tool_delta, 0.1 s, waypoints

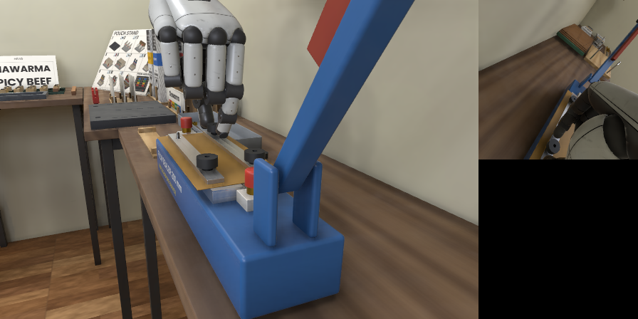R -36 103 507, 0 100 0, 46 0 -89, 16, tips 21 39 176, 22 94 178, 9 60 100, -14 57 91, -30 55 81. Base. Camera 205, 0 31 95, 100 0 0

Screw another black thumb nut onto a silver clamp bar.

R500500500500500483501t500500500i500499500m500501504r500500503l501500503 B500500500
